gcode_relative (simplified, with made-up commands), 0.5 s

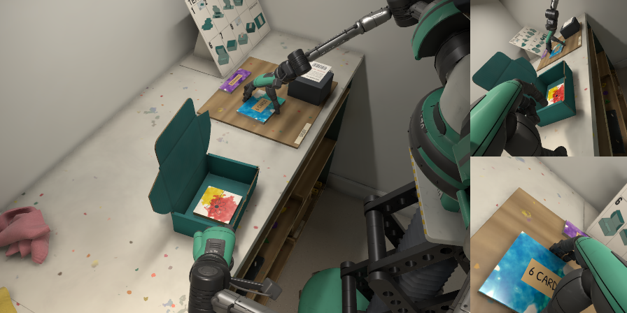R 453 -474 21, 2 0 -100, 92 -39 2, 96, tips 15 -16 121, 21 108 123, 4 109 125, -13 107 121, -28 104 103. L 455 212 151, 4 -32 -95, -7 95 -32, 45, tips 15 -6 122, 15 -88 122, 6 -44 74, -10 -40 66, -22 -39 60. Base. Camera 373 690 906, 10 -71 -70, -99 -16 2

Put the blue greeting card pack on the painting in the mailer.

T1 G91 G1 X0.0 Y0.0 Z0.0 A0.0 B0.0 C0.0 S86.5
T1 M100 (thumb) 0.0 27.0 8.4
T1 M100 (index) -1.0 -10.1 2.9
T1 M100 (middle) 0.0 -3.9 0.0
T1 M100 (ring) 0.1 -3.2 -0.6
T1 M100 (little) 0.1 -2.1 0.3
T2 G91 G1 X0.0 Y0.0 Z0.0 A0.0 B0.0 C0.0 S45.1
